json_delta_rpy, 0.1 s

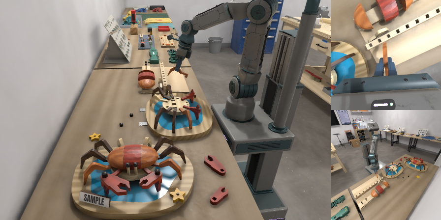R 356 -186 121, 22 -11 -97, -42 -91 0, 10. Base. Camera 594 1050 593, -12 -86 -50, -99 14 0

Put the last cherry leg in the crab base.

{"arm": {"position": {"x": 0.3, "y": 3.0, "z": 14.6}, "rotation": {"roll": 0.5, "pitch": 0.3, "yaw": -0.5}, "grip": 0.00}}
